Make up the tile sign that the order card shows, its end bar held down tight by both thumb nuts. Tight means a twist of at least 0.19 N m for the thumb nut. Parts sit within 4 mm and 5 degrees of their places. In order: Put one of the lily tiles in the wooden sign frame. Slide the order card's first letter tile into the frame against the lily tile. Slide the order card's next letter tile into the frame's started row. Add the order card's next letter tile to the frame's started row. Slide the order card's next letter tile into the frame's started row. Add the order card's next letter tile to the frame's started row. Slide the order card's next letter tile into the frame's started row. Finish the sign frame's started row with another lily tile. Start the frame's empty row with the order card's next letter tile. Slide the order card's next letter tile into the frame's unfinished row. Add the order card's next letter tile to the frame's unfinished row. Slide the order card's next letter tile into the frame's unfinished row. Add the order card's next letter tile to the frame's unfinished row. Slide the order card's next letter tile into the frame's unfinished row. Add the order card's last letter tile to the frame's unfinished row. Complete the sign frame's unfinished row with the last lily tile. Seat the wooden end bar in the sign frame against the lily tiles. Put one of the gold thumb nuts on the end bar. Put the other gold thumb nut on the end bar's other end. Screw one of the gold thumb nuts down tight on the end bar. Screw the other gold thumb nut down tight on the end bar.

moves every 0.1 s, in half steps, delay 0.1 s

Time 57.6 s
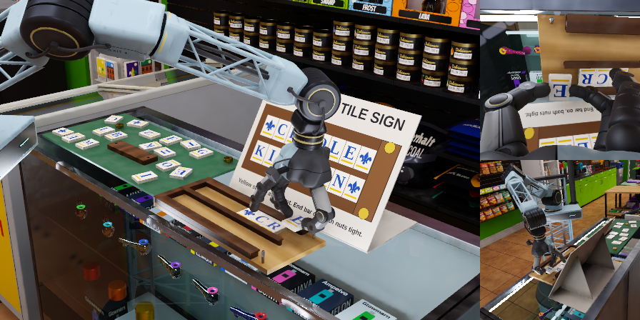C523 R532653534494600507436491576031t500471658i530598675m500526661r470598675e428545510

R509512495
hold
hold
hold
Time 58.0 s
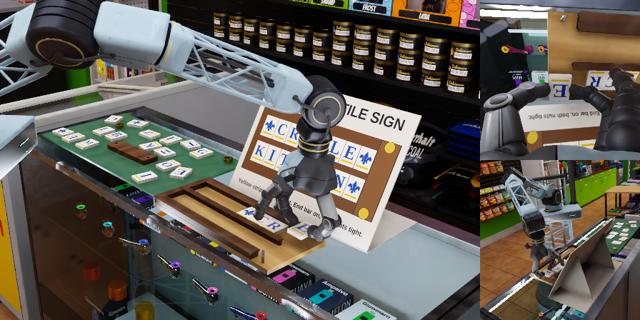C523 R534656532494600507435491575031t500471658i530598675m500526661r470598675e430549510

R500500502
hold
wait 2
R498520496506500505500
R497540492511500509500t500503499i500501500r500501500
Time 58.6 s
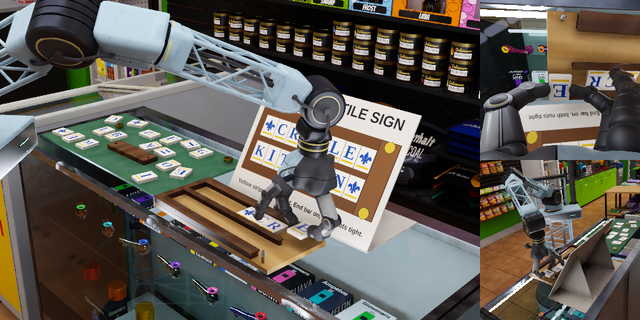C523 R534656533495600506435492575031t500471658i530598675m500526661r470598675e430548510

R499546492509500509500i500503499m500495498r500502499
R500532498i500504498r500504498
R495516506i500504498r500503498
R491512509i500503498r500503499
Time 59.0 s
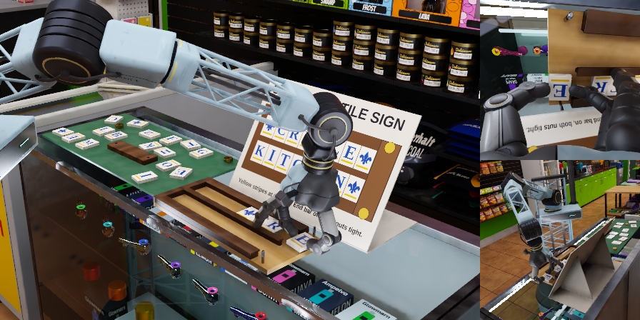C523 R534662531489599512435484575031t500471658i530601673m500526661r470601673e433556508

R486510517i500502499r500502499
R482508522i500502499m500495498r500501499
R484506516r500501500
hold
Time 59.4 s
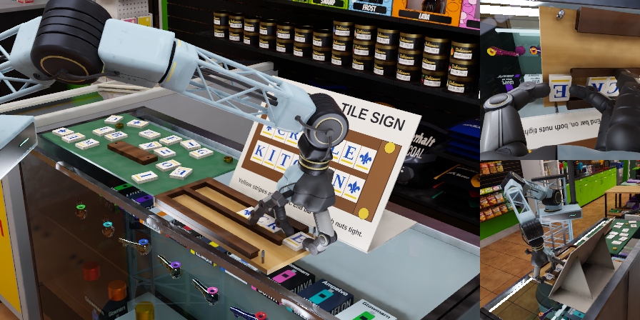C523 R532663534489599512435484575032t500471658i530606670m500526661r470606670e432554508

hold
Rt500502500i500501500r500500499
Rr500501499
R498504504500500500500t500501500m500498499
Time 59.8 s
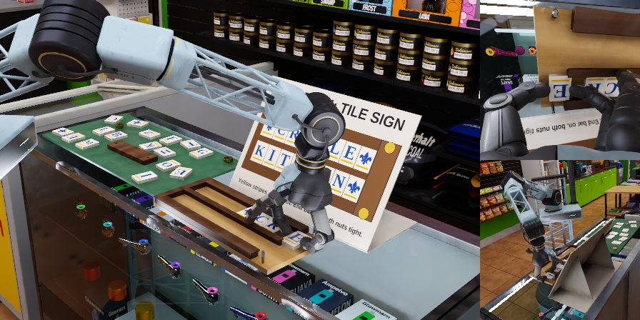C523 R531663534490599512435484575032t500471658i530607670m500526661r470608670e431554508

R495502508t500501500i500500499m500500501
R491500511502500502500t500499500i500498501m500501500r500499501
R488496515i500499500
R482496520t500498500m500502500
